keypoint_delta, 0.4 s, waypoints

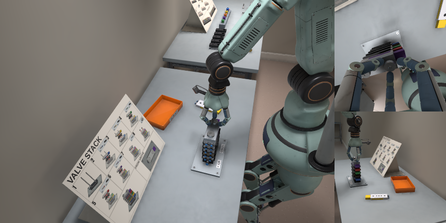R 145 705 687, 1 100 0, 93 -1 37, 35, tips 0 -25 147, 22 13 147, -22 12 146. Base. Camera 887, -4 68 73, 100 6 0

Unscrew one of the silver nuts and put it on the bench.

R500499500513501502488501498t500505500i493496500m505497500 B500500500
